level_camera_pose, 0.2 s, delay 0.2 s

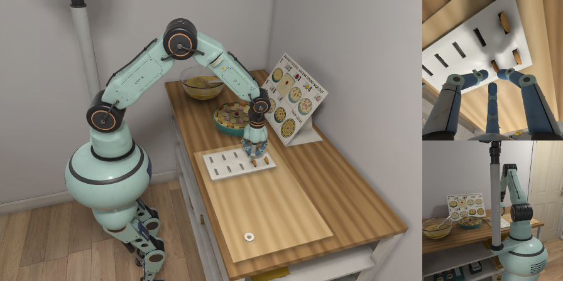R 169 837 935, 0 100 1, 75 1 -66, 20, tips 0 -18 146, 16 9 147, -16 9 146. Base. Camera 921, 0 63 77, 100 0 0
R542709484500600501575501434020t500500500i500500500m500500500 B500500500

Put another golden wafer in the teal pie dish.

R543711481501600500572500431020m501500500
